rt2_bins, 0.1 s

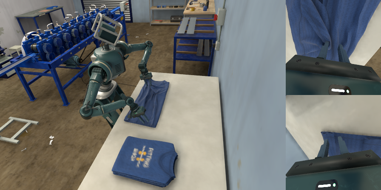R 413 -321 841, 55 -1 -84, -84 0 -55, 30. L 315 172 847, 25 -1 -97, -97 0 -25, 31. Base. Camera 737 -1296 1817, -26 77 -58, 96 27 -7

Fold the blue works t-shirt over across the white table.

0 123 128 128 128 135 128 185 123 128 128 128 135 128 184 128 128 128
